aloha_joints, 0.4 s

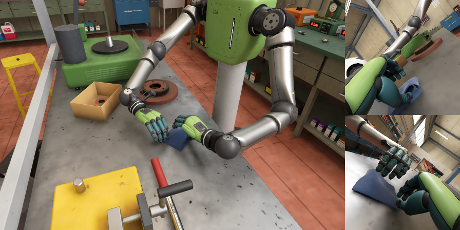R joints 61 -2 -72 38 136 -57 -93, 578 189 23, -8 58 -81, -10 80 59, 3, tips 15 38 124, 21 56 126, 4 56 125, -12 57 122, -28 59 110. L joints 21 33 -8 78 112 -89 -83, 496 216 34, 3 -67 -75, -3 75 -67, 42, tips 16 -19 124, 21 -75 125, 4 -75 126, -13 -76 122, -28 -77 109. Camera 915 716 581, -47 -66 -59, -81 59 -1
[0.359, 0.574, -0.137, 1.361, 1.959, -1.548, -1.455, 0.43, 0.016, -0.019, 0.124, 0.021, -0.075, 0.125, 0.004, -0.075, 0.126, -0.013, -0.076, 0.122, -0.028, -0.077, 0.109, 1.070, -0.036, -1.265, 0.657, 2.365, -0.996, -1.623, 0.03, 0.015, 0.038, 0.124, 0.021, 0.056, 0.126, 0.004, 0.056, 0.125, -0.012, 0.057, 0.122, -0.028, 0.059, 0.110]

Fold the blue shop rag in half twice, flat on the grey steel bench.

[0.378, 0.572, -0.135, 1.334, 1.953, -1.545, -1.456, 0.49, 0.014, -0.014, 0.125, 0.021, -0.075, 0.125, 0.004, -0.075, 0.125, -0.013, -0.076, 0.122, -0.028, -0.077, 0.109, 1.069, -0.040, -1.265, 0.650, 2.365, -0.998, -1.627, 0.09, 0.014, 0.032, 0.126, 0.021, 0.056, 0.126, 0.004, 0.057, 0.125, -0.012, 0.057, 0.122, -0.028, 0.059, 0.110]
